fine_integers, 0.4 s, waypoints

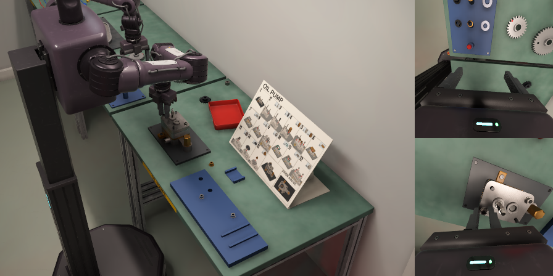R 366 68 86, 0 0 -100, 40 -91 0, 21. L 371 355 171, 0 0 -100, 100 1 0, 98. Base. Camera -247 -1406 1256, 37 68 -63, 87 -49 0
36646,6842,8634,30726,6494,-71,2102,37102,35522,17111,22097,22292,20,9754,0,0,0

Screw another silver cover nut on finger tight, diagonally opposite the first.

36513,6772,8650,29219,11459,-102,2102,37124,35516,17102,22109,22302,43,9754,-17,-2,-1
